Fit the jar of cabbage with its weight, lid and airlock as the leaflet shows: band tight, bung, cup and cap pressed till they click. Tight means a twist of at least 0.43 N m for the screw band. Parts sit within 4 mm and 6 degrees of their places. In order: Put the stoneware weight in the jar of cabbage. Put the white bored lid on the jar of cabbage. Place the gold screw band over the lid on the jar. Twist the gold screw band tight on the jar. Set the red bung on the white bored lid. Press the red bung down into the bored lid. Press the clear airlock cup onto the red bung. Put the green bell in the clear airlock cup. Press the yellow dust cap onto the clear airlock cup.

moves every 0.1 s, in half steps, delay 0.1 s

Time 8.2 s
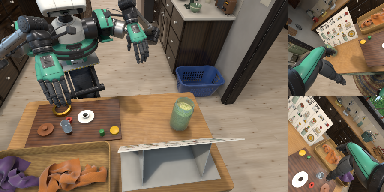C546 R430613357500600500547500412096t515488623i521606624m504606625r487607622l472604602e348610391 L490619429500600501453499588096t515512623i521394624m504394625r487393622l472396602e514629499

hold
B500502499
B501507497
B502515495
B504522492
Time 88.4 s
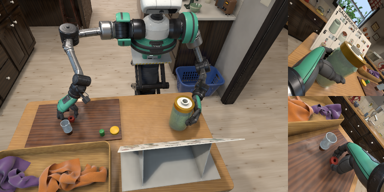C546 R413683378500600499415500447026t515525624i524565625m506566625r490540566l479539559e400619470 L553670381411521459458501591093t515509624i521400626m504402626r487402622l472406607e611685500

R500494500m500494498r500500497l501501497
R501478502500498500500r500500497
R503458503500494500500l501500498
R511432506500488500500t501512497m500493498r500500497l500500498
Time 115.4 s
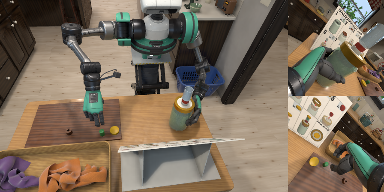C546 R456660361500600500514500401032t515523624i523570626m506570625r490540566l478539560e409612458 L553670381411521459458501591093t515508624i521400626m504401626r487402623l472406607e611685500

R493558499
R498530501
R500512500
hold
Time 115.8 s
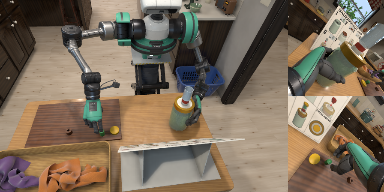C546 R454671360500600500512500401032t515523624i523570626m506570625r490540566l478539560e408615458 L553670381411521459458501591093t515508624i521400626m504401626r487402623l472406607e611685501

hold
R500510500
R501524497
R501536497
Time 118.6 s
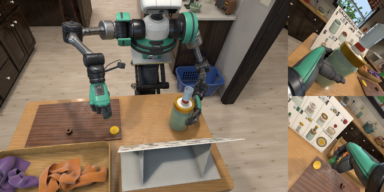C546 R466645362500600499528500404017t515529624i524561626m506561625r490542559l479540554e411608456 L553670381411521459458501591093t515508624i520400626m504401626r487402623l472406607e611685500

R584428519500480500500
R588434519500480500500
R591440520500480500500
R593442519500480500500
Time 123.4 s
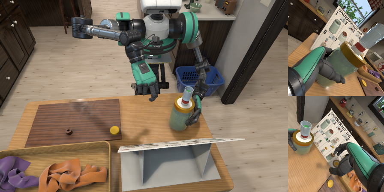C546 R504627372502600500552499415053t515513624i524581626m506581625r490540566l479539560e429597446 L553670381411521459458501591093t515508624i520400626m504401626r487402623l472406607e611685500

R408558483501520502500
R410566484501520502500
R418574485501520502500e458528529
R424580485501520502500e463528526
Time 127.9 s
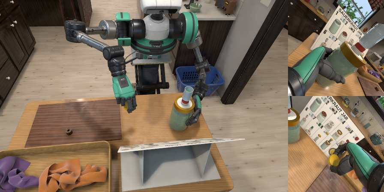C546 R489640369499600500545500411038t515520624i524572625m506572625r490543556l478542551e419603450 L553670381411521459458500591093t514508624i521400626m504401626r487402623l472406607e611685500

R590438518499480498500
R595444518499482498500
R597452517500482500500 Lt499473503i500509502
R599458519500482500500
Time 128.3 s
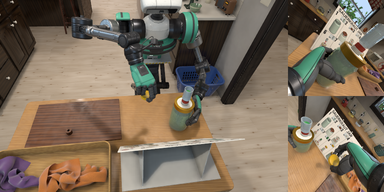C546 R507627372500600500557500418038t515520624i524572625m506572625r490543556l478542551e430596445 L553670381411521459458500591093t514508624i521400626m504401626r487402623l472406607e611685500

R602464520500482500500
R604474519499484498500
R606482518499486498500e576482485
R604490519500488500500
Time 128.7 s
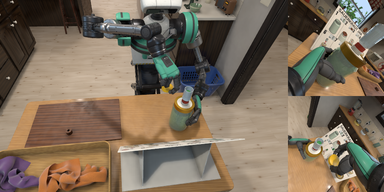C546 R529619376499600500567501426038t515520624i524572625m506572625r490543556l478542551e445592440 L553670381411521459458500591093t514508624i521400626m504401626r487402623l472406607e611685500

R597498519500490500500
R572514515
R543522508499498498500
R519518503
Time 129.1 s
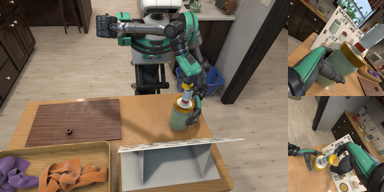C546 R548619379499600501572501431038t515520624i524572625m506572625r490543556l478542551e460590438 L553670381411521459458500591093t515509624i521400626m504401626r487402623l472406607e611685500

hold
hold
hold
Rt500518496
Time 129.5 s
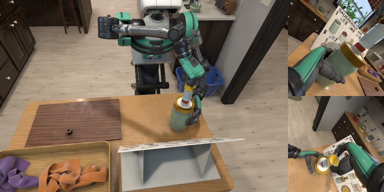C546 R551621380500600500573500431038t515520624i524572625m506572625r490543556l478542551e461591437 L553670381411521459458501591093t514508624i521400626m504401626r487402623l472406607e611685501

R498502501
R498506501
R500508500 Lt500473503i499509502
R500510500
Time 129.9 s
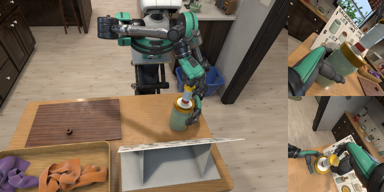C546 R550622380500600500573500431038t514520624i524572625m506573625r490543556l478542551e461591437 L553670381411521459458501591093t514508624i521400626m504401626r487402623l472406607e611685500

R500512500
R500512500
R500510500
R500508500t502517496m501491497
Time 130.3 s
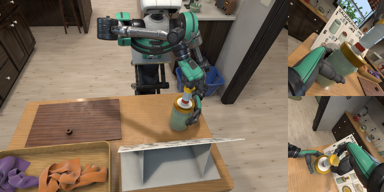C546 R550624380500600500573500431038t514520624i524572625m506573625r490543556l478542551e460592437 L553670381411521459458501591093t515508624i520400626m504401626r487402623l472406607e611685501

hold
hold
hold
Rt503522495i498489498m499490497
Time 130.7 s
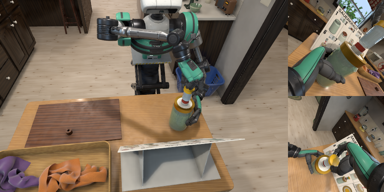C546 R551625380500600500573500431038t514520624i524572625m507572625r490543556l478542551e460593436 L553670381411521459458501591093t515508624i520400626m504401626r487402623l472406607e611685500

R500502500t504532490i497483496m499485495l500500501
R500508500t504534489m499484494
R500512500t504534489i498482495m499483494
R499514498t504534489l501500500
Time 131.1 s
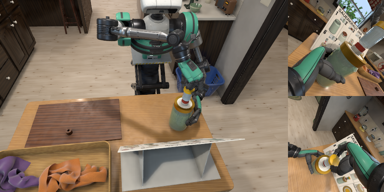C546 R551626380500600500573500431037t515520624i523572625m506572625r490543556l478542551e460593436 L553670381411521459458501591093t515508624i520400626m504401626r487402623l472406607e611685500

R499518498
R499516498
R497510499
R497504499t503533490i498483496m500485495
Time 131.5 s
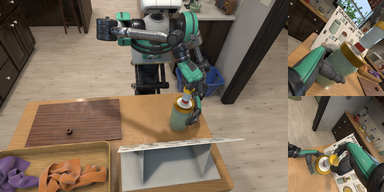C546 R551626380500600500572499431036t515520624i524571625m506572625r490543556l478542551e459593436 L553670381411521459458501591093t515508624i520399626m504401626r487402623l472406607e611685500

R499500498t501516497i499492499m500492498
R499498498t500499500i499500500m500499500
Ri500501500m500501500
Rt500499500i500502500m500502500
Rt500499500i500502500m500502500
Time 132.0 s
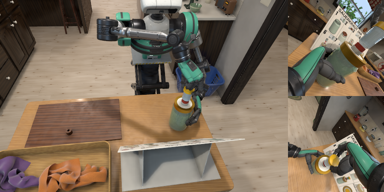C546 R551626380500600500573500431041t515518624i524573626m506573625r490543556l478542551e460593436 L553670381411521459458501591093t515508624i520399626m504401626r487402623l472406607e611685500

Rt500498500i500503500m500503500
R500498500t500494500i500506500m500506500r500500503l500500502
Rt500496500m500505500r500499504l500499503
Rr500496505l500499505
R500496500i499501500r500498506l501498505 Lt500481503i500507502m500511500r500503501
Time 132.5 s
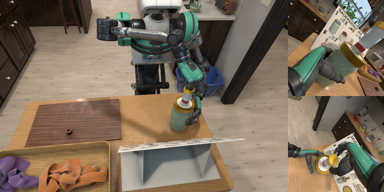C546 R550626380500600500573500431052t515513624i524579626m506579625r490542559l478541553e460593436 L553670381411521459458501591093t515508624i520399626m504401626r487402623l472406607e611685501

R500482500t500501500r500500504l500499503 Lt500495501i500502500m500503500r500501500
R496466502r500501503l500500502 L500498500t500501500i500499500m500499500r500499500l500499500
R483450505r500500502l500500502 Lt500501500m500498500r500498500l500499499
R465444510 Lt500501500i500498500m500498500r500498500l500498499
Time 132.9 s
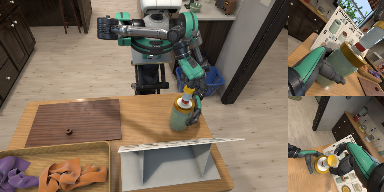C546 R550621380500600500572500431051t515514624i523580626m506580625r490541564l478540558e460592437 L553670381411521459458501591096t514511623i520398625m504400626r487401623l472406607e611685501

R436458514e447480518 Lt501500500i500499500m500498500r500497500l500496498
R416482518r500500501l501499501e424492520 L501498502t501503499i500495498m500494499r500493499l499491496
R410494519 L512496508t501509494i500492495m500488495r500487495l499483491
R418496517 L530494513t500511493i501488493m500488494l500485491
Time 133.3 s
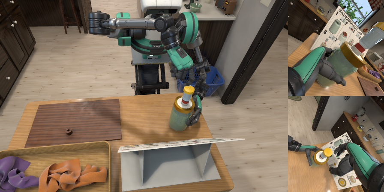C546 R536614383500600500572500431051t515514624i523580626m506580625r490541565l479539559e450589440 L553670381411521459458500591096t515514622i520394624m504396626r487396622l472402606e611685500

R439494515 L551488524t500507495i501492495m500491495r500491495
R459496511 L565486531t502502499
R479498507 L573484534t501499501l499496497
L571484533t499499501
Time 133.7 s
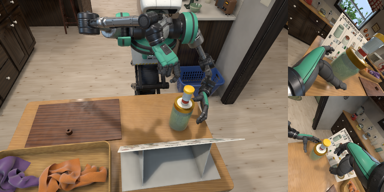C546 R524614386500600500572500431051t515514624i523580626m506580625r490541566l479539560e438591443 L564668387411521458458500591096t516522617i521385618m504385620r487385617l473392600e619681506

L555486527t501500500
L536490517t499500500l499496497
L518494507
hold
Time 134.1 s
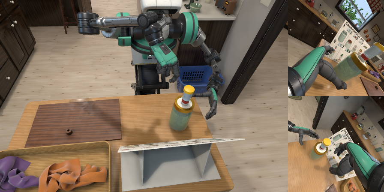C546 R524614386500600500573500431051t515514624i523580626m506580625r490541566l479539560e437591444 L575665391411521458458500591096t516521618i521385618m504385620r487385617l473390598e629674513

hold
hold
hold
hold
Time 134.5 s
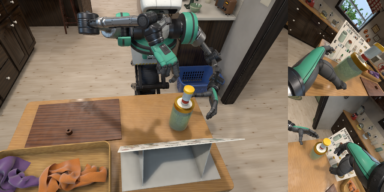C546 R524614386500600500573500431051t515514624i523580626m506580625r490541566l479539560e437591444 L575665391411521459458500591096t515521618i521385618m504385620r487385617l472389597e629673513

hold
hold
hold
hold
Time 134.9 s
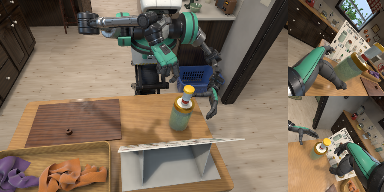C546 R524614386500600500573500431051t515514624i523580626m506580625r490541566l479539560e437591444 L575665391411521459458500591096t515521618i521385618m504385620r487385617l472389597e629673513

done
